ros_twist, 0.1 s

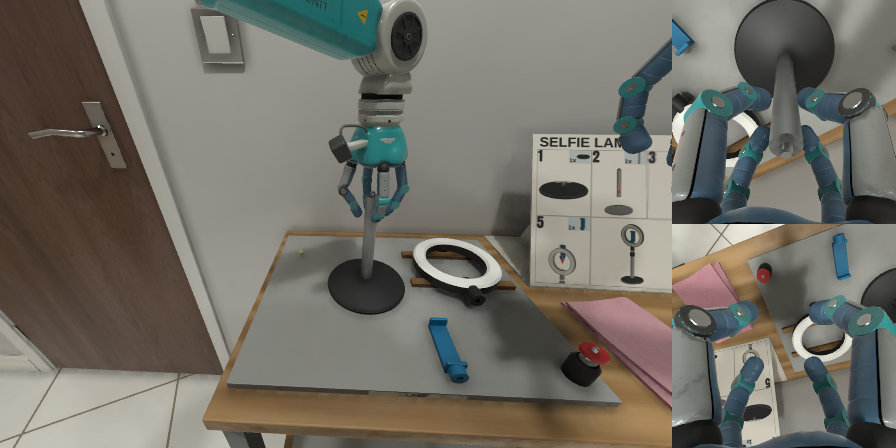R 356 -254 303, 0 0 -100, 89 45 0, 53, tips 0 -33 124, 33 0 123, 0 33 123, -33 0 123. L 514 -37 173, 0 0 -100, -17 99 0, 31, tips 0 22 123, 22 0 123, 0 -22 123, -22 0 123. Base. Head 3 29. Camera 168 4 334, 88 4 -48, 5 -100 0

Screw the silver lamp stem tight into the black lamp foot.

right_twist: {linear: {x: 0.000, y: 0.000, z: 0.000}, angular: {x: 0.00, y: 0.00, z: 0.00}}
right_gripper: {position: 0.053}
right_thumb: {thumb_x: 0.000, thumb_y: 0.000, thumb_z: 0.000}
right_index: {index_x: 0.000, index_y: 0.000, index_z: 0.000}
right_middle: {middle_x: 0.000, middle_y: 0.000, middle_z: 0.000}
right_ring: {ring_x: 0.000, ring_y: 0.000, ring_z: 0.000}
left_twist: {linear: {x: 0.000, y: 0.000, z: 0.000}, angular: {x: 0.00, y: 0.00, z: 0.16}}
left_gripper: {position: 0.031}
left_thumb: {thumb_x: 0.000, thumb_y: 0.000, thumb_z: 0.000}
left_index: {index_x: 0.000, index_y: 0.000, index_z: 0.000}
left_middle: {middle_x: 0.000, middle_y: 0.000, middle_z: 0.000}
left_ring: {ring_x: 0.000, ring_y: 0.000, ring_z: 0.000}
cmd_vel: {linear: {x: 0.000, y: 0.000}, angular: {z: 0.00}}
head: {pan: 0.00, tilt: 0.00}
